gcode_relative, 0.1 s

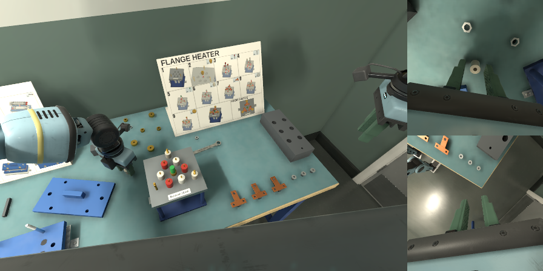R 378 -443 254, 0 -1 -100, 85 -53 1, 25. L 488 220 20, 0 0 -100, -54 -84 0, 36. Base. Head -7 50. Camera 121 -9 613, 63 -8 -77, -12 -99 0

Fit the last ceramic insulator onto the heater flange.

T2 G91 G1 X0.0 Y0.0 Z0.0 A0.0 B0.0 C0.2 S0.0
